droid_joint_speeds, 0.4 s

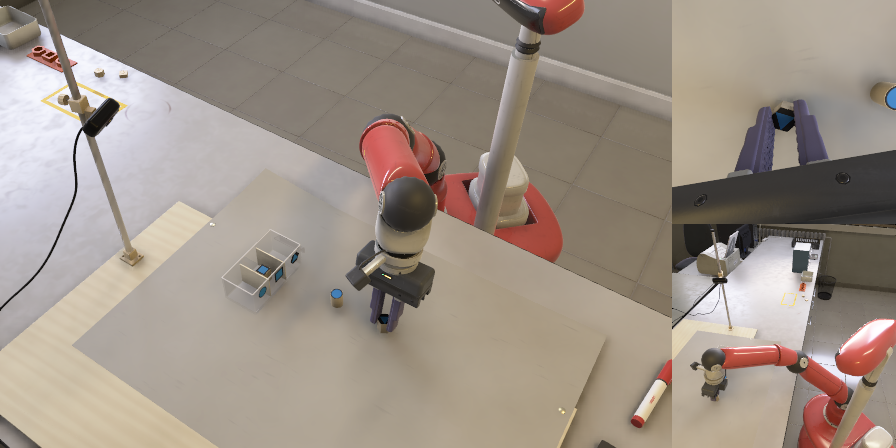R joints -48 42 58 40 -44 101 36, 305 561 43, 13 14 -98, 71 -70 0, 19. Torso joints 163. Camera 499 1145 897, -14 -68 -72, -98 20 0

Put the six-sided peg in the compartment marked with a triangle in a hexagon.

[0.02, -0.03, 0.01, 0.02, 0.01, -0.02, 0.00, 1.00, 0.000]
